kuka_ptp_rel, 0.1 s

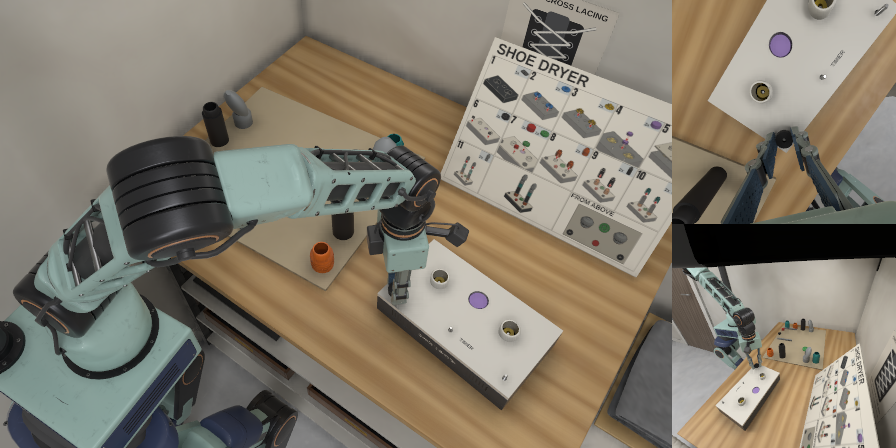R joints 86 37 51 109 -36 52 -144, 352 -333 883, 1 0 -100, -79 -61 0, 26. Torso joints 306. Base. Camera -115 -528 1746, 49 33 -81, 52 -86 -4

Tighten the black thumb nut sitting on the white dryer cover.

PTP_REL {A1 -2.10, A2 -1.24, A3 -2.94, A4 0.07, A5 2.36, A6 -0.98, A7 10.12}
GRIP(16.1)
